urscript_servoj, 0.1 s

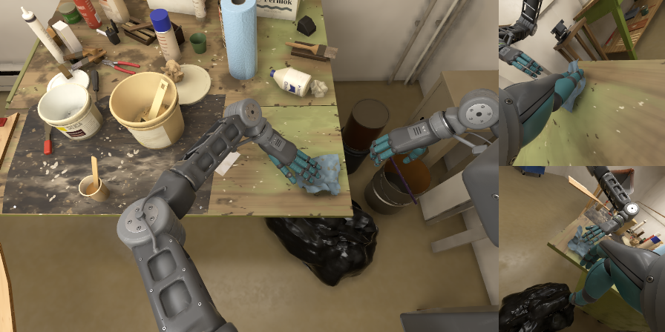R joints 57 61 -63 110 101 -64 -46, 467 -186 882, 1 3 -100, 9 100 3, 65, tips 15 7 124, 21 86 125, 4 87 125, -13 88 122. L joints 68 32 -81 72 117 -77 -97, 527 94 804, 2 -13 -99, 60 80 -9, 29, tips 56 -104 74, 27 -143 97, 5 -153 102, -18 -147 96. Torso joints 358. Base. Camera 145 215 1587, 46 -3 -89, -13 -99 -4
servoj([0.9900, 1.0709, -1.0910, 1.9142, 1.7712, -1.1195, -0.8087]) # right
rq_move(83) # right
set_thumb([0.015, 0.007, 0.124]) # right
set_index([0.021, 0.086, 0.125]) # right
set_middle([0.004, 0.087, 0.125]) # right
set_ring([-0.013, 0.088, 0.122]) # right
servoj([1.1923, 0.5558, -1.4156, 1.2584, 2.0338, -1.3515, -1.6843]) # left
rq_move(177) # left
set_thumb([0.056, -0.104, 0.074]) # left
set_index([0.027, -0.143, 0.097]) # left
set_middle([0.005, -0.153, 0.102]) # left
set_ring([-0.018, -0.147, 0.096]) # left
set_torso([0.358])
set_base([0.000, 0.000, 0.0000])

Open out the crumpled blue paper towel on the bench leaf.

servoj([0.9999, 1.0598, -1.0951, 1.9135, 1.7558, -1.1292, -0.7920]) # right
rq_move(85) # right
set_middle([0.004, 0.088, 0.125]) # right
set_ring([-0.012, 0.088, 0.122]) # right
servoj([1.1638, 0.5348, -1.4114, 1.2153, 2.0321, -1.3504, -1.7300]) # left
rq_move(178) # left
set_middle([0.004, -0.153, 0.102]) # left
set_base([0.000, 0.000, -0.0001])
